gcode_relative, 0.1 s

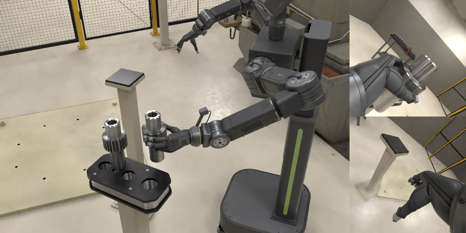R 520 -198 143, 0 0 -100, 97 26 0, 81, tips 13 -10 103, 18 89 104, 3 90 105, -11 90 102, -24 88 86. L 304 636 254, 99 -14 0, -14 -99 1, 72, tips 6 4 103, 16 -81 105, 2 -80 106, -19 -64 106, -32 -64 94. Camera -143 1445 930, 35 -75 -56, -92 -39 -4

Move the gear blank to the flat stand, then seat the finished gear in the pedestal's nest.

T2 G91 G1 X6.1 Y-14.3 Z1.3 A0.4 B-0.1 C-0.9 S57.3
